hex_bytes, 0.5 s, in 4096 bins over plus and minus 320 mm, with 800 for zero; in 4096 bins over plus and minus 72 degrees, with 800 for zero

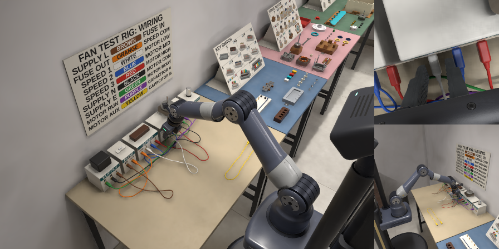R -100 1052 1057, -29 93 22, 61 0 79, 26. Base. Camera 1906, 0 68 73, 100 0 0

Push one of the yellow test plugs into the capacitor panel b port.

7A48507107D7806867C407FE800800
